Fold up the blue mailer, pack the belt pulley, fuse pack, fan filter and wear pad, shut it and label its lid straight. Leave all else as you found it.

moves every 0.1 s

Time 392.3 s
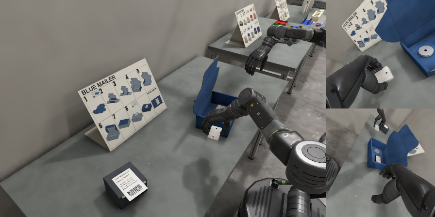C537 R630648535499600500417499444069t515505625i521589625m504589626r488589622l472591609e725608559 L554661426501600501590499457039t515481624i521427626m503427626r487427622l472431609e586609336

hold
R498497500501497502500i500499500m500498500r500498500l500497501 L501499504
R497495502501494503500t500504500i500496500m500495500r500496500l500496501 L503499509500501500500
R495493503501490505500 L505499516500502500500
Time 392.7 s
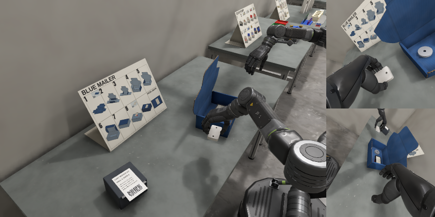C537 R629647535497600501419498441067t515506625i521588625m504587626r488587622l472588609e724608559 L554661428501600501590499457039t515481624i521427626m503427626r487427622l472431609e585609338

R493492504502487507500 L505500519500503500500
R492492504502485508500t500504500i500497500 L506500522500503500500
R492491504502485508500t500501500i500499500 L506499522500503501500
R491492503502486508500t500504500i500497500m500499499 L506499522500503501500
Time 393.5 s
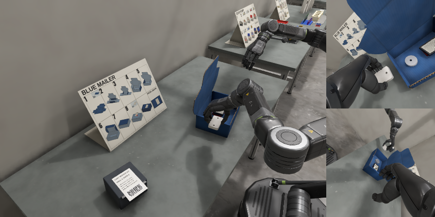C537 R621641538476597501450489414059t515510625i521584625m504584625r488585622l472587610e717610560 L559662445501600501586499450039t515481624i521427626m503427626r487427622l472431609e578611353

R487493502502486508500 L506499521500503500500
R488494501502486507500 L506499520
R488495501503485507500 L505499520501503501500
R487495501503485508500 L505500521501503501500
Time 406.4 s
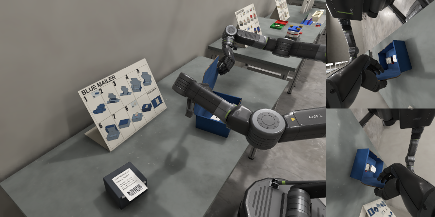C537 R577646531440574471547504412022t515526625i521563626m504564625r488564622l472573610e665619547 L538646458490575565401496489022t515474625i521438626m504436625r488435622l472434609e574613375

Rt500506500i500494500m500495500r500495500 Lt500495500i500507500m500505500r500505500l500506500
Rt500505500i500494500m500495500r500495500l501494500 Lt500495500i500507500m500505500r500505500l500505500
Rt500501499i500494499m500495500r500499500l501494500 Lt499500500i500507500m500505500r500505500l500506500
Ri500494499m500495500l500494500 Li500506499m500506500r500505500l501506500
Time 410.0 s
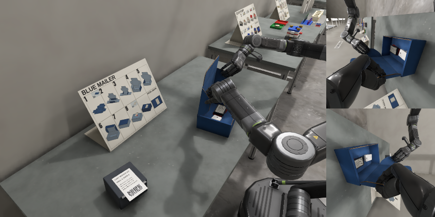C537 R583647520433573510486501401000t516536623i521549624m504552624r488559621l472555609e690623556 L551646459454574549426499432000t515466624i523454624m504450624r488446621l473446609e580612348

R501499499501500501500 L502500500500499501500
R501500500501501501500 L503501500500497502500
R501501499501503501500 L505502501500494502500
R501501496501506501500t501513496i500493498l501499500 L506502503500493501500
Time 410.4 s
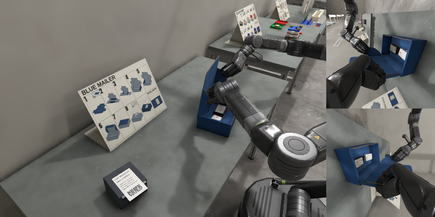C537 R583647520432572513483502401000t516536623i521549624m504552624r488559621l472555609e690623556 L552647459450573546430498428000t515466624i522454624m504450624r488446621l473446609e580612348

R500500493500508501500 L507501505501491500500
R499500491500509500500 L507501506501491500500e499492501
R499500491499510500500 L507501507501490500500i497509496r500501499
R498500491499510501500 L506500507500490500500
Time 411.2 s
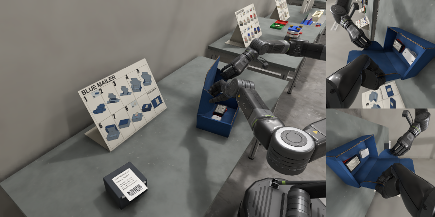C537 R581647514437572529459500409000t516535623i522548625m505550624r488559621l473553609e689622556 L556647463440572534451499413000t514466624i520454624m504451624r488447620l473446609e579609350

R497500492499508501500 L504499507500492500500
R497500493499508500500 L503499507500492500500
R497500493500507500500 L503499507500493500500
R497499494500506500500e492500498 L502499506501494500500
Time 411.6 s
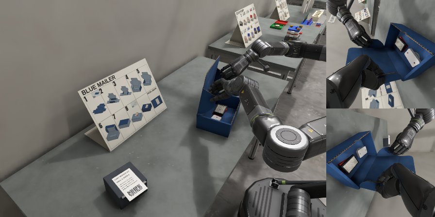C537 R580647512440572535450499414000t516535623i522549625m505550624r488559621l473553609e686624555 L557647466437573528460500409000t515466624i520454624m504451624r488447620l473446609e578611353

R498499495500505501500 L502499505501495500500e497500507
R498499497500504500500 L501499504500496500500
R499500497500502500500
L501499501500499500500
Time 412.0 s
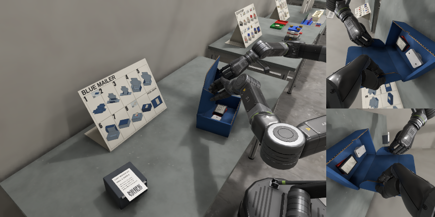C537 R579647511441572537445499416000t517535623i522549625m505550624r488559621l473553609e684624555 L557647467436573525464500407000t515466624i520453624m504451624r488447620l473446609e577611355

hold
hold
R502500499500499501500 L502500500500500502500
R503501498501499502500i498492496m500499499l500499500 L504502499501500503500
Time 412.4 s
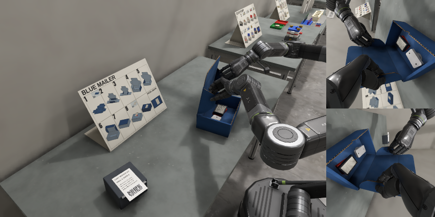C537 R579647511440571537446498416000t517536623i522549625m505550624r488559621l473553609e684624555 L557647467435572525464500407000t515466624i520453624m504452624r488447620l473446609e577611355

R505502497502499503500 L506503498501500504500
R507504496502499504500 L507505496502501504500
R508505496503499505500 L509506496502501505500
R510507495503499506500 L510508495503501506500
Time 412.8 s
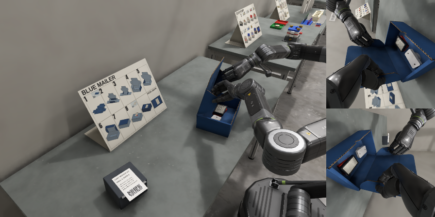C537 R582649510436566539447498415000t516536623i520549625m505550623r488559621l473552609e687627555 L560649466431567528464501407000t514466624i520453624m504452624r488447620l473446609e578614353

R510508495504499507500t500512496i500490495 L511509495503501507500t501484495i500511495m501501499
R511509495503499507500 L511509495503501507500
R510509495503499506500 L510510495502501507500
R510510495503499506500 L510511495503501507500
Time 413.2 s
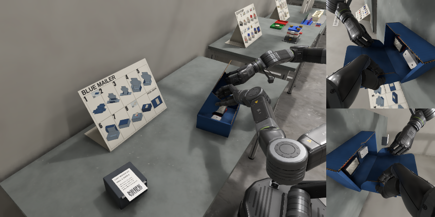C537 R586652508430558541448497415000t517536623i521549624m505549623r488559621l473552609e693631555 L564652464425559531462502407000t515466624i521453625m505452623r488447620l473446609e580619350

R509511495504499506500 L510512495503501507500
R509512495504499507500 L509512496503501507500
R509512496504499507500 L508512496502501507500
R509513497504499506500 L508513496502501507500
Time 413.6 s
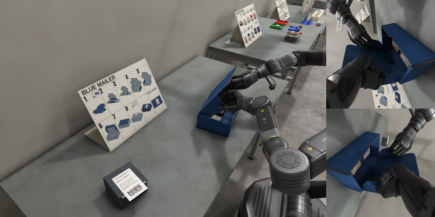C537 R589656506424549543450497414000t517536623i522549624m505549623r488559621l473552609e698636553 L567656462421550535461502408000t515466624i521452625m505452623r488447620l473446609e583626347

R508513497504499506500 L507514496503501507500
R508514497504499506500 L506514496503501507500
R507514498503499506500 L505514496503501507500
R506513498503499506500 L504514496502501507500
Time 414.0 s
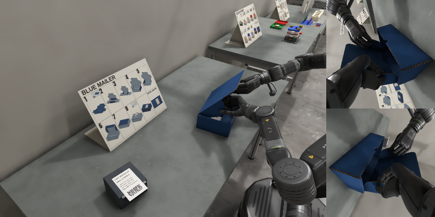C537 R592661505420540544451497413000t516536623i522549624m505549623r488559621l473552609e704642551 L570661460417540538460503409000t515466624i521452625m505452623r488447620l473446609e587633344

R506513499503499506500 L504514497502500506500
R505512499504499505500 L503513497502500506500
R505512500503499505500 L503513498502501505500
R504511500503499505500 L502512498502501506500
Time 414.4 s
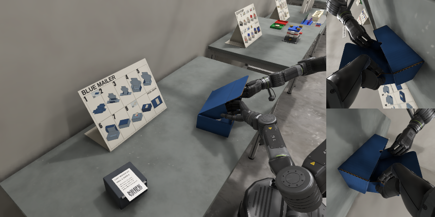C537 R594665505416532544452497412000t516536623i522549624m505549623r488559621l473552609e710647548 L571665459414533540458503409000t515466624i521452625m505452623r488447620l473446609e592639342

R503511500503500504500 L502511498502500505500
R502509500503500504500 L501510498501500505500
R502507500 L500507499
R501505500501500502500 L500505499500500502500t501486496i499513494
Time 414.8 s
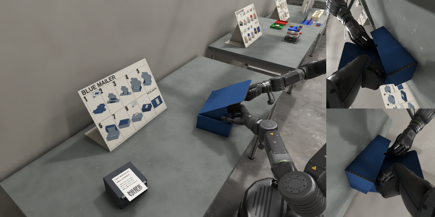C537 R595668505415526545453498412000t516536623i522549624m504550623r488559621l473552609e714651545 L572668459413527541458502409000t515466624i521452625m505452623r488447620l473446609e595643341

hold
hold
Lt501488497r500499501
Lt501491497i502511495m499499500
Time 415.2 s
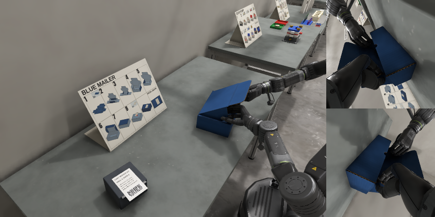C537 R595669505414525545453498412000t516536623i522549624m504550623r488559621l473552609e714652544 L572669458413526541458502409000t513466624i517453624m505452623r488447621l473446609e595644341

hold
Rt500506499i499495498 Li502510496m500499501
Rt501500500i500500501m500499500 Lt501494499i503507498m500498502
Rt500499500i500501500m500501500r500501500l500501500 Lm500499501
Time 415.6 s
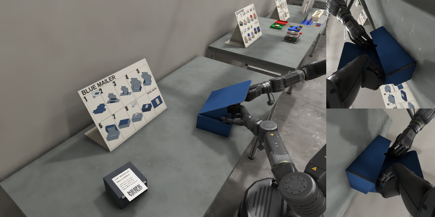C537 R595669505414525545453498412000t515534624i521550625m504550623r488559621l473552609e714652544 L572669458413526541458502409001t514467624i520454624m504450625r488446621l473446609e595644341

Rt500499500i500502500m500502500r500502500l500502500 Lm500499500
Rt500499499i500503499m500503500r500503500l500503500 Lt500490497i500505498
Rt500498499i500504500m500504500r500504500l500504500 Lt501487496m500501499r500501500
Rt500492500i501513501m500513501r500509501l500509500 Lt501485496
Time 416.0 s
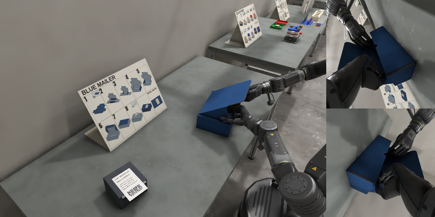C537 R595669505415525545453498412007t515531623i521553624m504553623r488562621l473555609e714652544 L571669458412526541458502409001t514468624i521455624m504450624r488447621l473446609e595643341

Rt500485500i500519501m500518502r500512501l499518500 Lt502484495i499506497
Rt501478500i500522501m500516502r500513501l499519501 Lt502483495i498507497m500501500r500501499
Rt501479499m500515501r500512500 Li498509496
Rt500492500i499508500r500507500l501510500 Lm500501500
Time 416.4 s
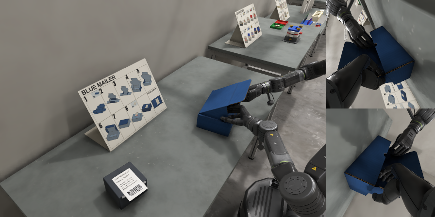C537 R595669505415525545453498412052t516508624i522576626m504574625r487578622l472575610e714652544 L571669458413526541458502409000t513466624i520454624m504451624r488448620l473446609e595643341

Rt499503501r500502500l501506499 Lt502487496i499508497
Rt499509501 Lt502489497r500499501
Ri500501500 Lt503487496i499509496
R503499499 Lt503489497i500507497m501500500
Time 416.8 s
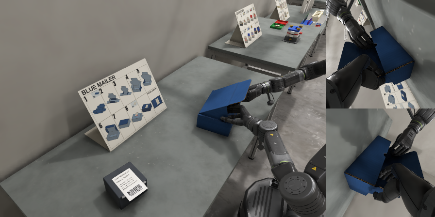C537 R595669505415525545453498412047t515515624i521577625m504577625r488578622l473580609e714652544 L571669459413526541458502409000t513467624i520454624m504451624r488447621l473446609e595643341

R509497496
R516494493 Lm500499500r500501500
R521492489 Lt503487496i500507497m499500500
R524491486497500501500 Lt502492498i500504498m499499500
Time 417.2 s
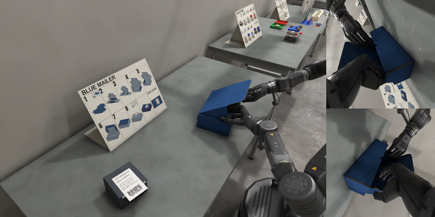C537 R601667502415526545453497412047t515516624i521578625m504577625r488578622l473580609e718651544 L571669459413526541458502409000t514467624i521454624m504451624r488448621l473446609e595643341

R524491485492500502500 Lt502493498
R523491485487500503500 Lt502491497
R522492485484500504500e527506486 Lt502492498
R519492486483500505500 Li500503499
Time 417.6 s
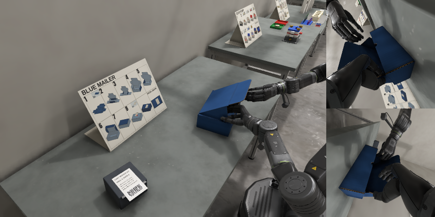C537 R611663495413529540453479414047t515516624i521578625m504577625r488578622l473580609e728653540 L572669459413526541458502409000t514468624i521455624m504450624r488448621l473446609e595643341

R513492489483500505500
R509493492483500505500
R506493493482500505500
R503493493482500505500 Lt502491498i499505498
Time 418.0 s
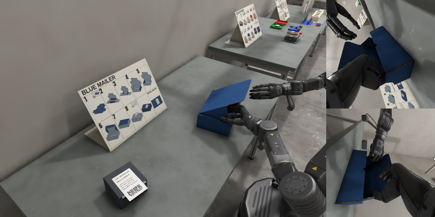C537 R614661491411532532456456422047t515516624i521578625m504577625r488578622l473580609e737658531 L571669458413526541458502409000t514467624i521453624m504450624r488448621l473446609e595643341

R501492492483500505500 Lt503489497i499506497r500501500
R499492492483500505500 Lt503488497i499507497m500501500
R498492491483500505500 Lt503486496i499509496
R497492491483500505500 Lt503485495i498510496m500502499r500501499
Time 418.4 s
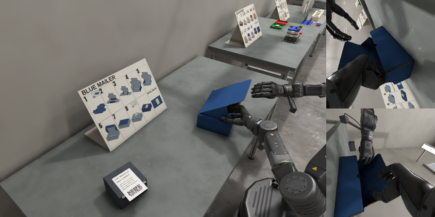C537 R614657488409532524460436435047t515516624i521578625m504577625r488578622l473580609e741666519 L571669458413526541458502409000t514466624i522453625m504450624r488449621l473446609e595643341

R496492490482500505500 Lt503485495i498511495r500501499
R496492489482500505500 Lt503483495m501503499
R496491489482500505500 Lt503488497i499508497m501502500r500499500
R495490488483500505500 Lt502486496
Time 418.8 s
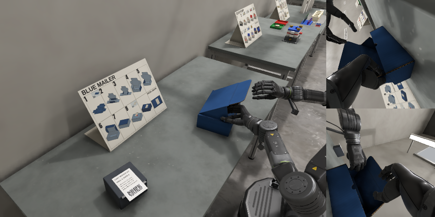C537 R612654483406531516465419453047t515516624i521578625m504577625r488578622l473580609e741673505 L572669459413526541458502409000t515467625i523454624m505452624r488449620l473446609e595643341

R494489488483500504500 Lt503483495i496508497
R494487488483500504500 Lt503482494i497510495m500502499
R493484487482500505500 Lt503485495
R492482485482500505500 Lt504488496i500508496m500501499
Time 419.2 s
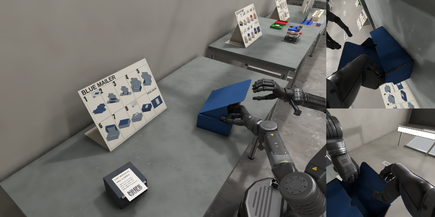C537 R610649478405528510470409471047t515516624i521578625m504577625r488578622l473580609e738678491 L572669458413527541458502409000t513466625i518454624m505452624r488449621l473446609e595643341

R491481484482500505500 Li502508497
R490481485484500504500
R487480487486500504500 Lt504488497
R485482492489500503500 Lt504487496m500502499
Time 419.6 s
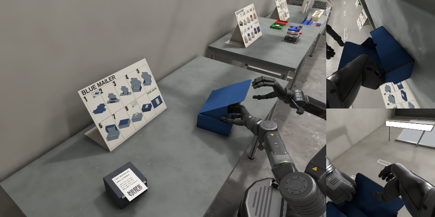C537 R605640471403523504477403495047t515516624i521578625m504577625r488578622l473580609e731681477 L572669458413526541458502409000t515466624i522453624m505451624r488449621l473446609e595643341

R484486496492500502500 Lt503485496i498510496m500503499
R488491499495500501500 Lt504483494i498511495
hold
hold
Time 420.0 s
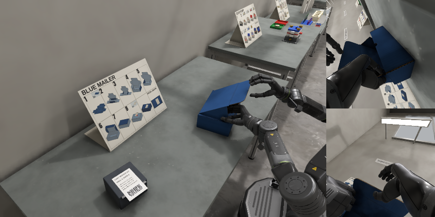C537 R601637470403522503478402501047t515516624i521578625m504577625r488578622l473580609e724683474 L571669458413526541458502409000t516466624i526454624m504452624r488449621l473446609e595643341

hold
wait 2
R499500503
hold
hold
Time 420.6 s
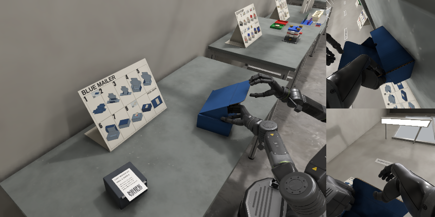C537 R601638471403522503478402500047t515516624i521578625m504577625r488578622l473580609e724683474 L571669458413526541458502409000t516466624i525454624m504452624r488449621l473446609e595643341

Li494511494m500503498
hold
hold
R495503504 Lt504488497i498509496m500502499
R490507506
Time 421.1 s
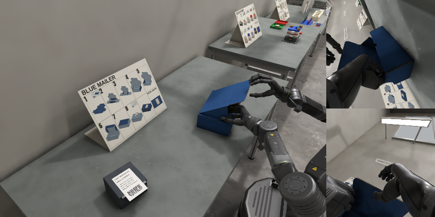C537 R601638471403522503478402500047t515516624i521578625m504577625r488578622l473580609e724683474 L571669458413526541458502409000t515466624i521453624m504451624r488449621l473446609e595643341

R487510508
R488509508499500500500
R488509508 Lt504486495i497511495m500503498
R488508507 Lt504484495i497512495
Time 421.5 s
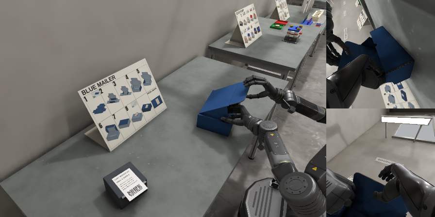C537 R597641474402522502478402501047t515516624i521578625m504577625r488578622l473580609e720684475 L571669458413526541458502409000t515466625i522453625m504451624r488449621l473446609e595643341

R492505505 Lt504486495i498511495
Lt504489497i500509496
Li501508497m501502499
Lt505487496
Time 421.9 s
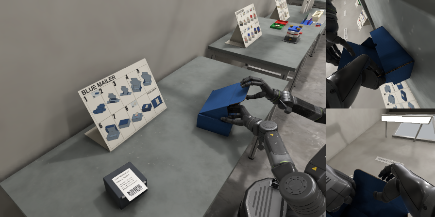C537 R594643475402522502478402501047t515516624i521578625m504577625r488578622l473580609e719684476 L571669458413526541458502409000t515466625i522453624m504451624r488449621l473446609e595643341

hold
Rt500505500i500495500m500495500r500495500l500495500 Lt504485496i498510496m500503499
Lt504484495i497511495
Rt500505500i500495500m500495500r500495500l500495500 Lt504483494
Rt500504500i500495500m500495500r500495500l500495500 Lm500503498
